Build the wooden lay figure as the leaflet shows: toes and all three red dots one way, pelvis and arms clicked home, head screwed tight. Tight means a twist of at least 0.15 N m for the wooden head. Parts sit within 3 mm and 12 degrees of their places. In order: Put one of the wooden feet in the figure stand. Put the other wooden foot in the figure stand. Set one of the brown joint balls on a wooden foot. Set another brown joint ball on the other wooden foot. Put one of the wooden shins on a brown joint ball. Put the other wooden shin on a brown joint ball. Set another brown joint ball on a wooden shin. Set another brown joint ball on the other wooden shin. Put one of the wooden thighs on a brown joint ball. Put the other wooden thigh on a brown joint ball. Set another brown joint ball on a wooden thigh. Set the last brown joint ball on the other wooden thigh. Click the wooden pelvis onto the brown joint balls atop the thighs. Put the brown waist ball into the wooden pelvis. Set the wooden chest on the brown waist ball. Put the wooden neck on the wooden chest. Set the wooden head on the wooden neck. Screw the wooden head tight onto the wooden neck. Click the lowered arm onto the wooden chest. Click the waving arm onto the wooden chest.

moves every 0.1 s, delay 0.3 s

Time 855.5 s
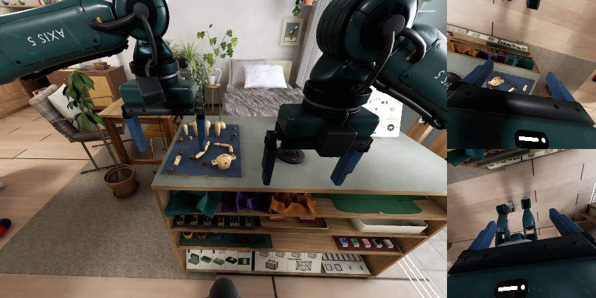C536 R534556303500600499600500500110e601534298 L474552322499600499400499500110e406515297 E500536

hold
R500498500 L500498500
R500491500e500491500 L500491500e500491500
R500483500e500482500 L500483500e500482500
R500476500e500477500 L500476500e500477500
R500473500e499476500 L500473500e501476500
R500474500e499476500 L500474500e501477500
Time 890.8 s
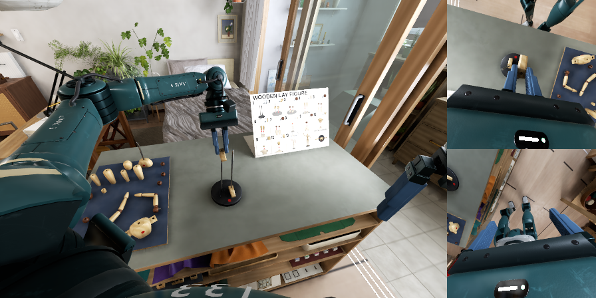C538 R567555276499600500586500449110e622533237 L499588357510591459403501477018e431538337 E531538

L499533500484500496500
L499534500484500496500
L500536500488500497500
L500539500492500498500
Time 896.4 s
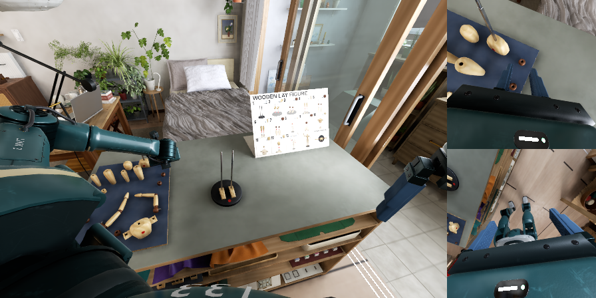C538 R567555276499600500586500449110e622533237 L433629391464573557588507547035e404546323 E531538

hold
hold
hold
L497505503
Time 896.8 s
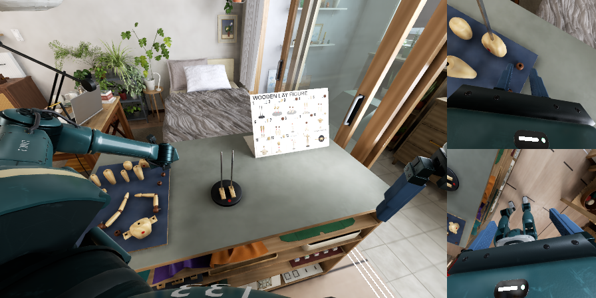C538 R567555276499600500586500449110e622533237 L432632394465572561587500550035e405547323 E531538

L495509506
L494511508
L494510509
L495510508
L497508507
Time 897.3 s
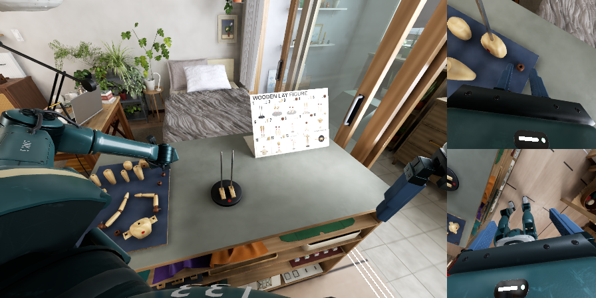C538 R567555276499600500586500449110e622533237 L431634395465572560587500550035e405548323 E531538

L498505504
hold
hold
L500500499500500500479
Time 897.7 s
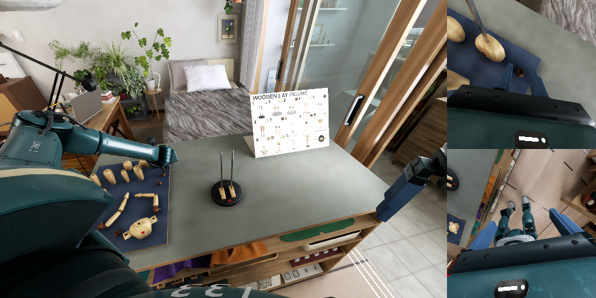C538 R567555276499600500586500449110e622533237 L429638399465572560587500550035e408550325 E531538

hold
hold
hold
hold
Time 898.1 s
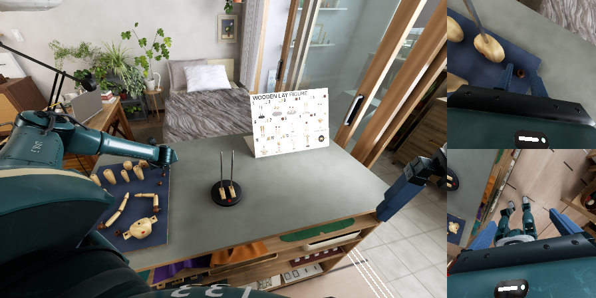C538 R567555276499600500586500449110e622533237 L429638399465572560587500550032e408550325 E531538

hold
L500488500500500500495
L503476499
L513467492500501500500
L525465484500503500500
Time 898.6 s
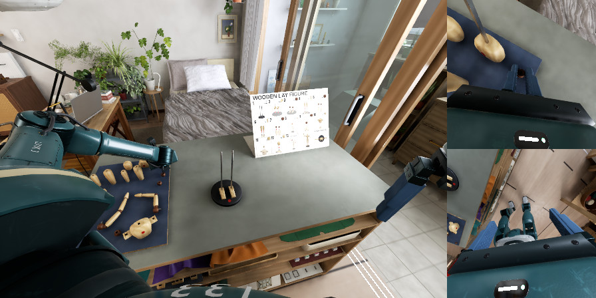C538 R567555276499600500586500449110e622533237 L429638399465572560587500550018e408550325 E531538

L534464478500504500500
L537465476500504500500e497490499
L539464475500504500500
L539465475500504500500
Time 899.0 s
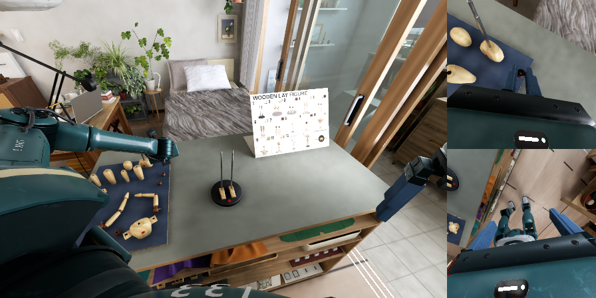C538 R567555276499600499586500449110e622533237 L434626395467572561588500548018e403546322 E531538

L539465475500504500500
L539465475500504500500
L540465476500504500500
L540465476500504500500e519488514
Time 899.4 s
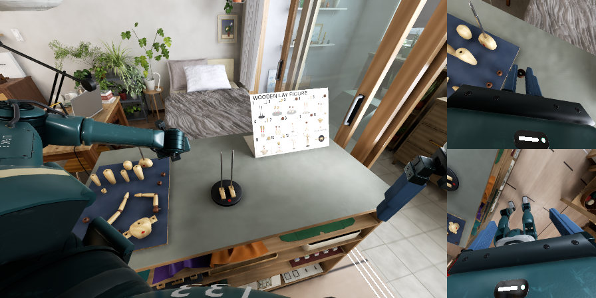C538 R567555276499600499586500449110e622533237 L450611385471572563591500542018e403543322 E531538

L540465475500504500500e523485516
L540466474500504500500
L542470473499504500500
L543475473499505500500
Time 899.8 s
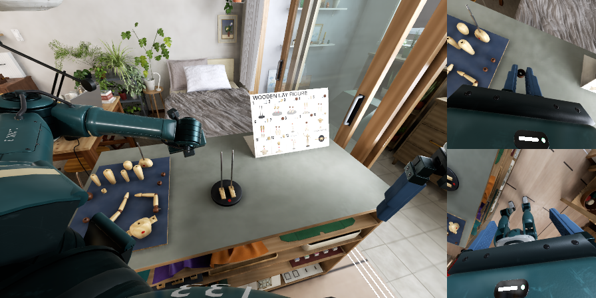C538 R567555276499600499586500449110e622533237 L467595374475572565593500536018e409539326 E531538

L544483472500505500500
L541492473500504500500e544489515
L530503480e536488510
L518509489500501500500e524490505
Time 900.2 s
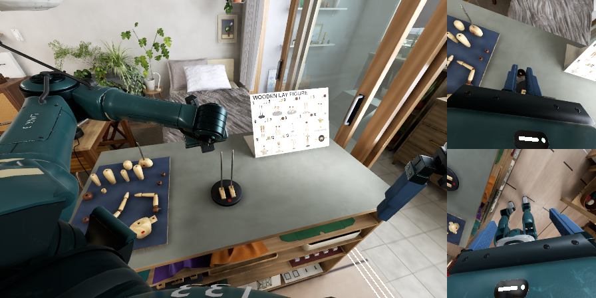C538 R567555276499600499586500449110e622533237 L484582363479572566595500530018e422533334 E531538

L508508495
hold
hold
hold
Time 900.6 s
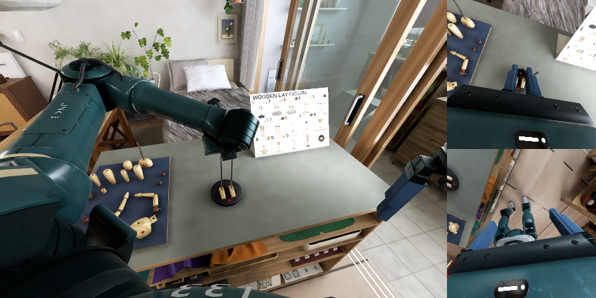C538 R567555276499600499586500449110e622533237 L497582354481571567596500526018e437529338 E531538

L500501502
L500501504
L500501505
L499501505
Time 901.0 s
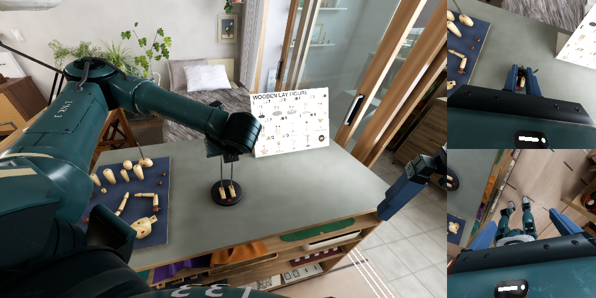C538 R567555276499600500586500449110e622533237 L498583354482572567597500526018e438529338 E531538

L499502505
L500502505500501500500
L500501505
L500501505
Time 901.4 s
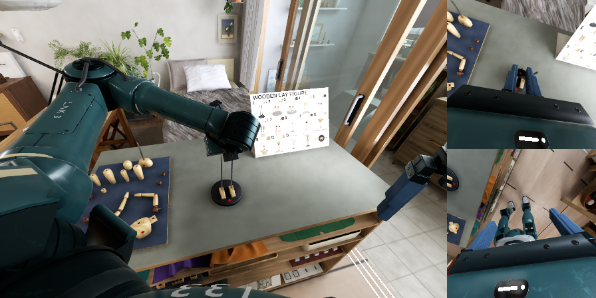C538 R567555276499600500586500449110e622533237 L498583356482572567597500526018e437529338 E531538

L500501505
L500502505
L500502504
L499503503
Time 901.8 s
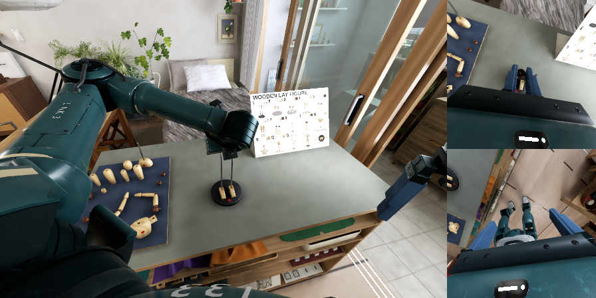C538 R567555276499600500586500449110e622533237 L498584358482572567597500525018e436530338 E531538

L500504502
L500505501
L500505500
L500505500
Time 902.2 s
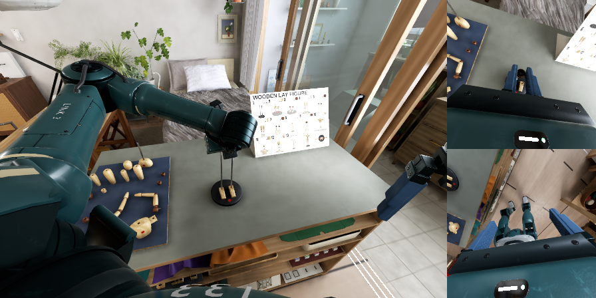C538 R567555276499600500586500449110e622533237 L498585360482572567597500525018e436530338 E531538

L500505500
L500505500
L500504500
hold
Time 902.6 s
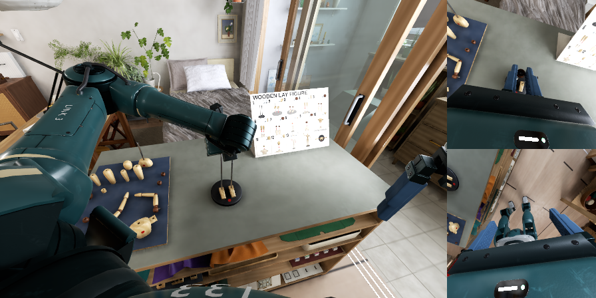C538 R567555276499600500586500449110e622533237 L498587360482572567597500525018e436531338 E531538

hold
hold
L500510500
L500522500
L500533500e507511503
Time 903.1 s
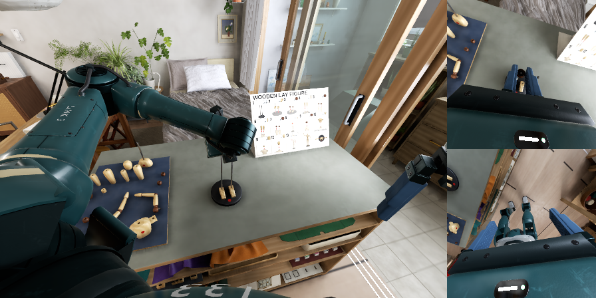C538 R567555276499600500586500449110e622533237 L498588360482572567597500525018e436532338 E531538

L500539500
L500542499
L500543500
L501542500
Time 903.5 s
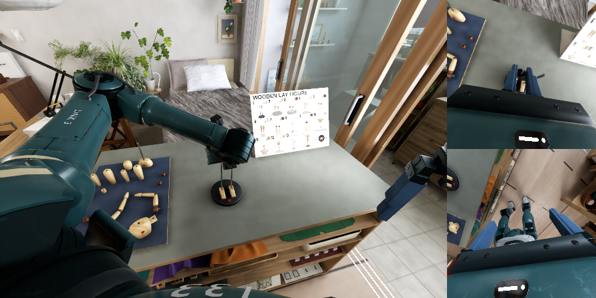C538 R567555276499600500586500449110e622533237 L498597360482572567597500526018e438536339 E531538

L500543500
L500542499e511521500
L500538499e511517500
L500529500
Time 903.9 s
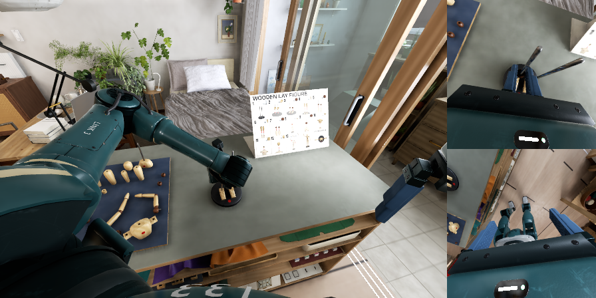C538 R567556276499600499586500449110e622534237 L498615360482572568597500526018e442545340 E531538

L500521500
L500511500
L500504499500500500514
L500501500500500500508
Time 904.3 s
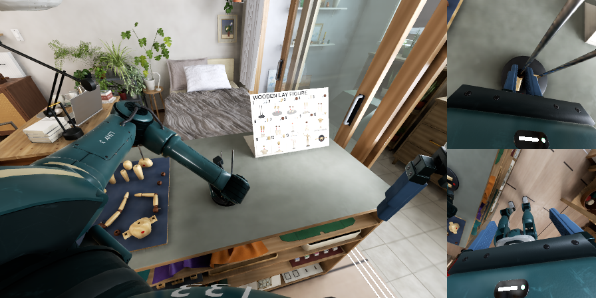C538 R567555276499600500586500449110e622533237 L498630360482571568597500525018e446552340 E531538

hold
L500501500499500500500
hold
hold
L500500500
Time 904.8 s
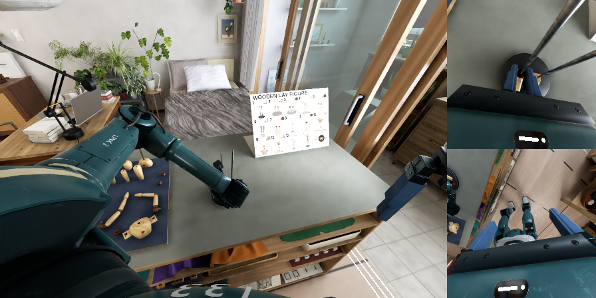C538 R567555276499600500586500449110e622533237 L498633360482571568597500525018e447554340 E531538

hold
hold
hold
L502492493
L502484484500499500509
